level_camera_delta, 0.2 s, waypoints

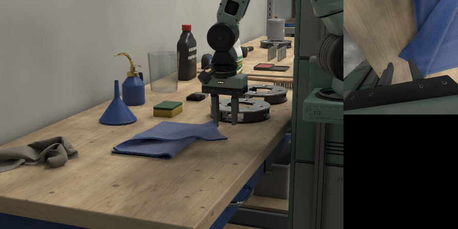R 136 375 1465, 4 100 7, -89 0 46, 40. Camera 432, 0 24 97, 100 2 0

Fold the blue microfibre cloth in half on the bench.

R501521500500501500494
